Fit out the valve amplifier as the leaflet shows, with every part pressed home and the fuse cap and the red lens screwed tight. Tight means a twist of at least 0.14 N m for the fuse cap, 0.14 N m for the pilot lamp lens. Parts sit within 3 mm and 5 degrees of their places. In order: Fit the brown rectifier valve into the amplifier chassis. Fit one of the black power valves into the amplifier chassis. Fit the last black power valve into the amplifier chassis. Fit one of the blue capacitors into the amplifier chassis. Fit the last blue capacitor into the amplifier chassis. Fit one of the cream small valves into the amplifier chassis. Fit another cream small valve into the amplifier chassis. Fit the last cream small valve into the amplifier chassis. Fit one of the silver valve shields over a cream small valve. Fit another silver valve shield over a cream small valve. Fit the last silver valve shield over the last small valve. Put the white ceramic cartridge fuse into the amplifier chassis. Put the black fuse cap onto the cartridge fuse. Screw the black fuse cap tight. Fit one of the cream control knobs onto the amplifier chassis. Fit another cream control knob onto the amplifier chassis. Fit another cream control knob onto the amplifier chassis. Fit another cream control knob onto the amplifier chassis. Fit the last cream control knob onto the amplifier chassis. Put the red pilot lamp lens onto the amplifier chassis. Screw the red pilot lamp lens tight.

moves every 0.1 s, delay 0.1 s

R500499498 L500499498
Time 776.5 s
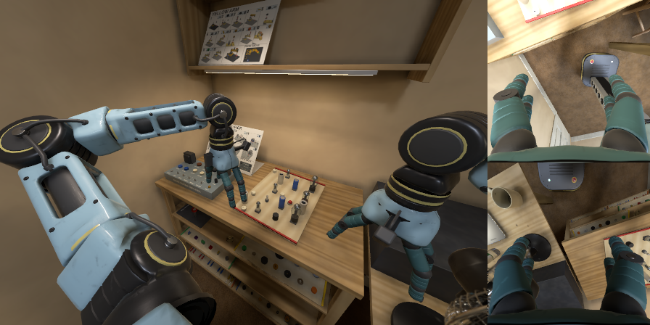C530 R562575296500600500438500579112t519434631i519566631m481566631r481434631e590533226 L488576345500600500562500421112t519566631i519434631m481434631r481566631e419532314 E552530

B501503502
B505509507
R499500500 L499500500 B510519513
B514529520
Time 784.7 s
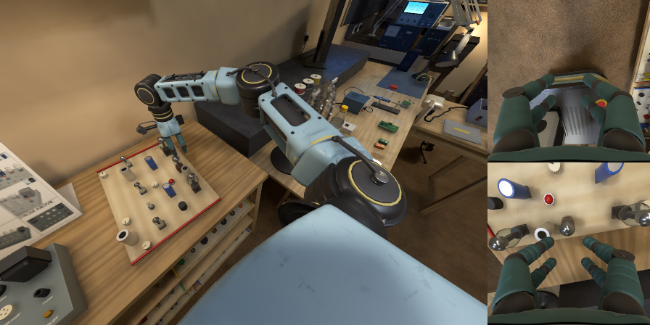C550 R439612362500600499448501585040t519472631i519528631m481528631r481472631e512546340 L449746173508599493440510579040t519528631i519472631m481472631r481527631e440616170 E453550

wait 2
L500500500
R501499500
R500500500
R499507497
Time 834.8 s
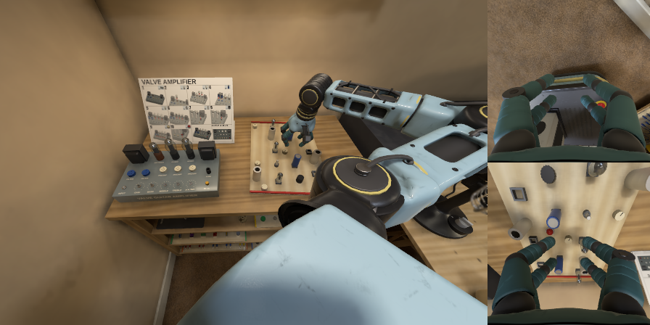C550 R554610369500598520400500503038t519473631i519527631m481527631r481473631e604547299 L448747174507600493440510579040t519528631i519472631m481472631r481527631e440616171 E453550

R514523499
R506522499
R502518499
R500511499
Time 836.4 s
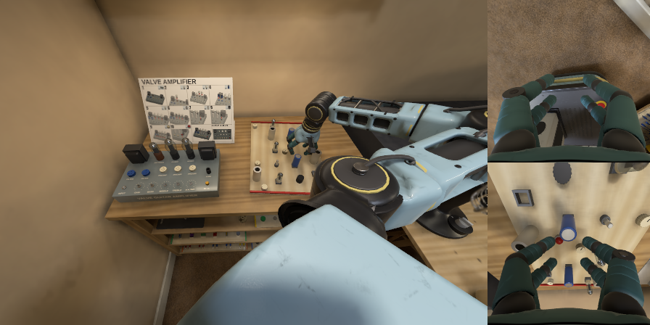C550 R559620369501598521400500504038t519473631i519527631m481527631r481473631e604547299 L448747174507600493440510579040t519528631i519472631m481472631r481527631e440616171 E453550

R499519500e499504505
R500517500
R500511500
R500505499
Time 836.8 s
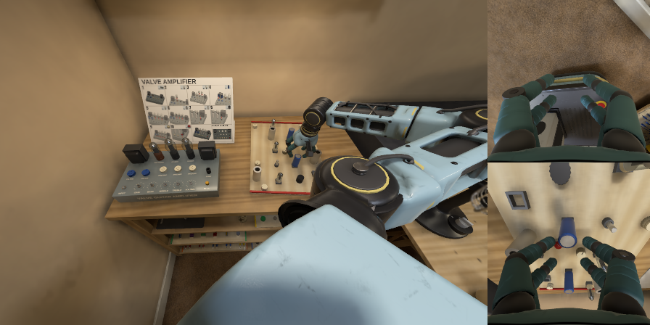C550 R558626369501598520400500505038t519473631i519527631m481527631r481473631e603548301 L448747174507600493440510579040t519528631i519472631m481472631r481527631e440616171 E453550

hold
hold
hold
Rt500506500i500495500m500495500r500506500
Rt500511500i500489500m500489500r500511500
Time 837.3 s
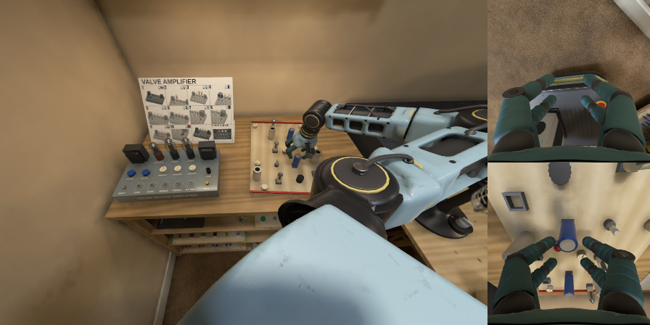C550 R559627369501598521400500505038t519473631i519527631m481527631r481473631e603548301 L448747174507600493440510579040t519528631i519472631m481472631r481527631e440616171 E453550

Rt500506500i500494500m500495500r500506500
Rt500506498i500490498m500491498r500509498
Rt500512495i500481493m500482493r500518493
Rt500520491i500470486m500472486r500528486
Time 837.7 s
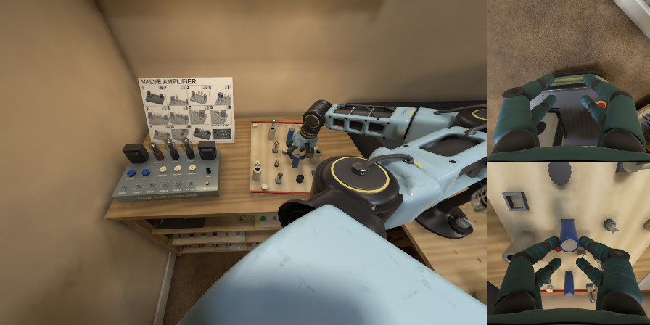C550 R559627369501598521400500505024t519480631i519521631m481518630r481483630e603548301 L448747174507600493440510579040t519528631i519472631m481472631r481527631e440616171 E453550

Rt500520491i500470485m500475487r500525487
R499500499t500521491i500468484m500483491
hold
Rr500516491
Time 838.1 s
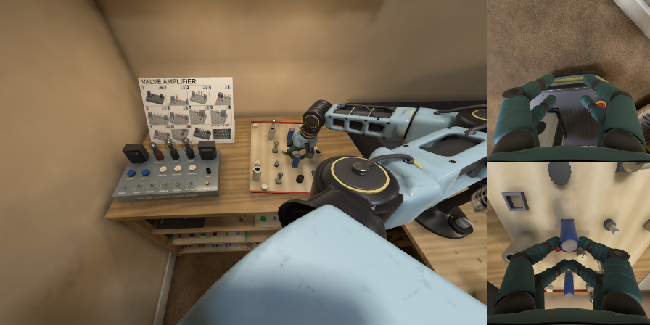C550 R559627369501598521400500505021t519482630i519520631m481505626r481495626e603548301 L448747174507600493440510579040t519528631i519472631m481472631r481527631e440616171 E453550

hold
hold
R500485500
R500471500
R500459499
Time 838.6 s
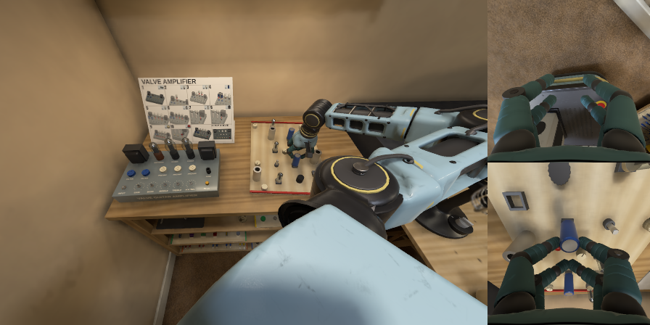C550 R558623369501598521400500505021t519482630i519520631m481505626r481494626e604547300 L448747174507600493440510579040t519528631i519472631m481472631r481527631e440616171 E453550

R500458499e504500489
R499469499
R499483499
R500494499500500500500
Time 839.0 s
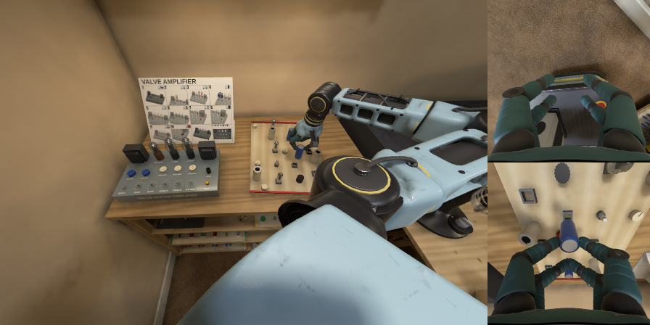C550 R558612369501598521400500505021t519482630i519520631m481505626r481494626e604547298 L448747174507600493440510579040t519528631i519472631m481472631r481527631e440616171 E453550

R500498499
hold
hold
B501500504
B503498515
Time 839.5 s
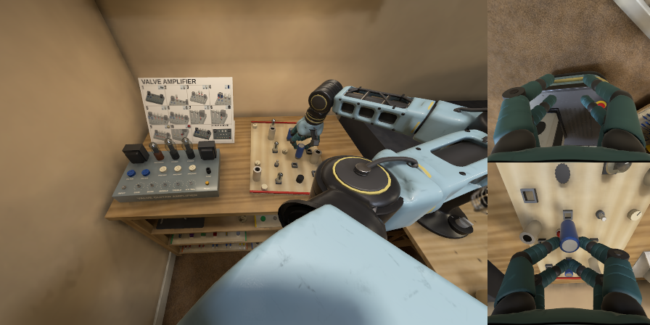C550 R558612369501598521400500505021t519482630i519520631m481505626r481494626e604547297 L448747174507600493440510579040t519528631i519472631m481472631r481527631e439616171 E453550

B507496532
B510493548
B513492561
B514491568
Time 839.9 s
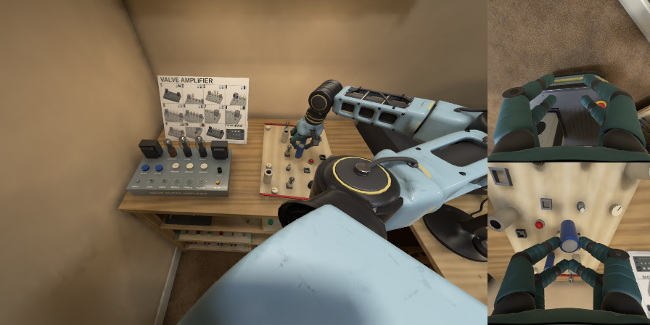C550 R558612369501598521400500505021t519482630i519520631m481505626r481494626e604547297 L448747174507600493440510579040t519528631i519472631m481472631r481527631e439616171 E453550

B515492570
B514492568
B513493561
B510494549
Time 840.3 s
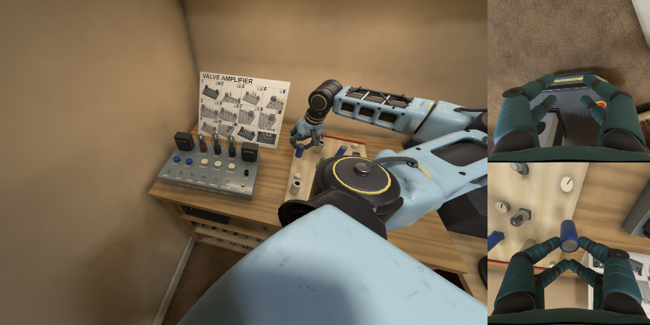C550 R559612368501598521400500505021t519482630i519520631m481505626r481494626e605547297 L448747174507599493440510579040t519528631i519472631m481472631r481527631e440616171 E453550

Rt500520492i500467483 B507495534
B503497517
hold
hold
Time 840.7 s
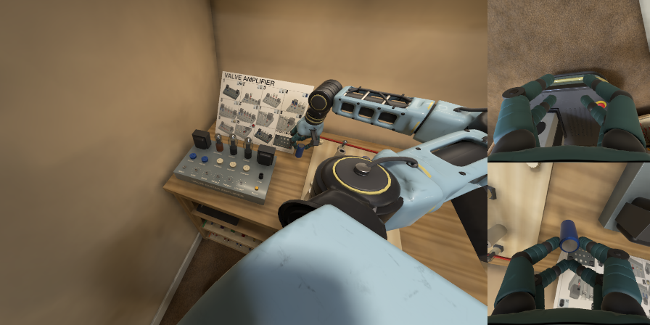C550 R559612368501598521400500505021t519482630i519520631m481505626r481494626e605547297 L448747173507599493440510579040t519528631i519472631m481472631r481527631e440616170 E453550

hold
hold
hold
R500488500
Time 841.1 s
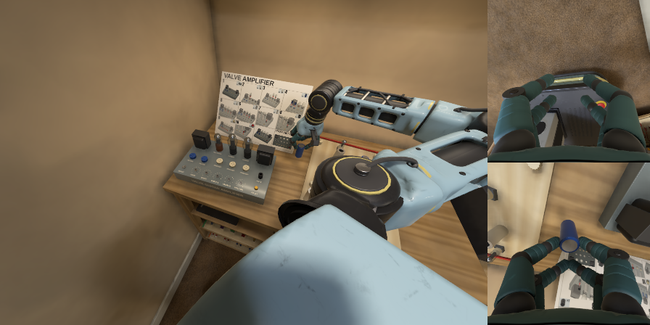C550 R559612369501598521400500505021t519482630i519520631m481505626r481494626e605547297 L448747174507600493440510579040t519528631i519472631m481472631r481527631e440616171 E453550

R499476499
R496467497500499500500
R491466495500497500500
R480470490499494500500
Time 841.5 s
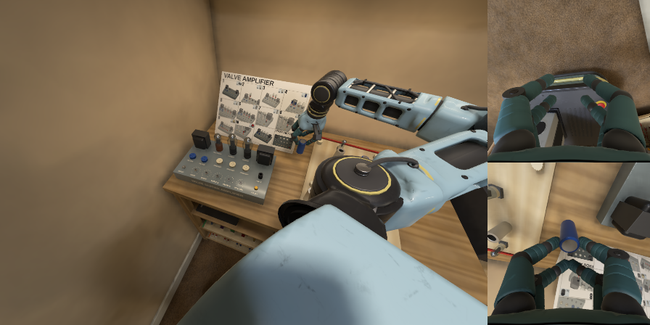C550 R558603368501598521400500504021t519482630i519520631m481505626r481494626e605546297 L448747174507600493440510579040t519528631i519472631m481472631r481527631e440616171 E453550

R467475485499489499500
R450480479498484499500e493503522
R436483475498480499500e488506534
R426487475498477500500e481507545
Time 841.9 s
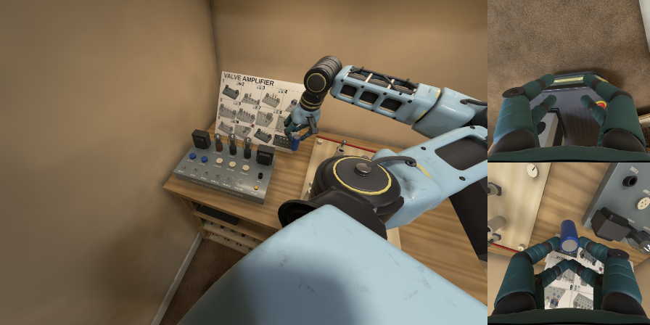C550 R544596362498598519401501488021t519482630i519520631m481505626r481494626e603547303 L448747174507600493440510579040t519528631i519472631m481472631r481527631e439616171 E453550

R422490477498475500500e472507554
R419493481498474500500
R417495485498473500500
R416498490498473501500
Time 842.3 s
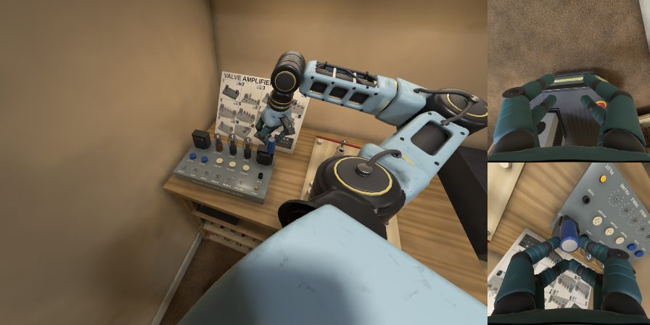C550 R518593356494598516408501460021t519482630i519520631m481505626r481494626e592549321 L448747174507600493440510579040t519528631i519472631m481472631r481527631e440616171 E453550

R416500494499473501500
R416502499499473502500
R416503504500473502500
R416505510501473502500
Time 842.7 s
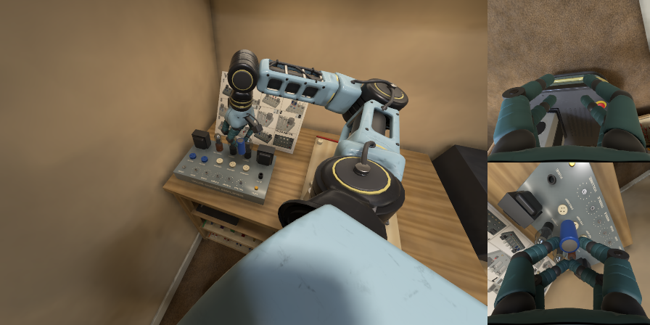C550 R490593355489599512425500434021t519482630i519520631m481505626r481494626e570554339 L448747174507599493440510579040t519528631i519472631m481472631r481527631e440616171 E453550

R418508514501473502500e428510525
R420510518502474503500e430507517
R425512522502476503500e433505510
R433514523502479503500
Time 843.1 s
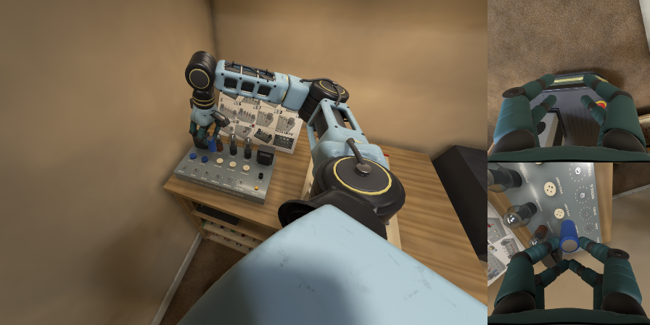C550 R464596360485599508447499415021t519482630i519520631m481505626r481494626e547557346 L449747174507599493440510579040t519528631i519472631m481472631r481527631e440616171 E453550

R443517523503482503500
R455519520503485503500t499519493
R467520516503489502500
R479521511502492502500
